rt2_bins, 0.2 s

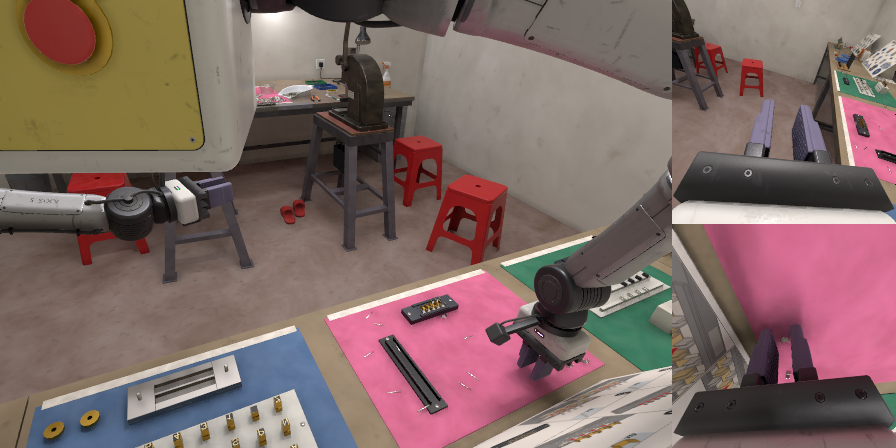R 54 -590 32, 0 0 -100, 96 29 0, 17. L 371 -43 221, 56 -83 0, -83 -56 0, 24. Base. Camera -339 -189 554, 86 -11 -51, -10 -99 3

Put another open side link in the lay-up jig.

0 128 128 126 128 128 128 208 128 128 128 128 128 128 191 128 128 128
